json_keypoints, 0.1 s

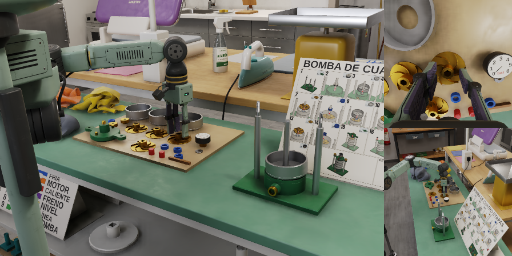R 714 7 42, 0 0 -100, -23 -97 0, 42. Base. Camera -210 -719 495, 75 55 -36, 58 -81 -4
{"arm": {"points": [714.3, 6.5, 162.1, 721.4, 37.2, 42.2, 707.0, -23.1, 42.0]}, "base": [0.0, 0.0, 0.000]}

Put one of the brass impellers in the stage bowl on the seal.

{"arm": {"points": [714.5, 7.6, 162.4, 718.3, 24.0, 42.3, 710.2, -10.0, 42.5]}}
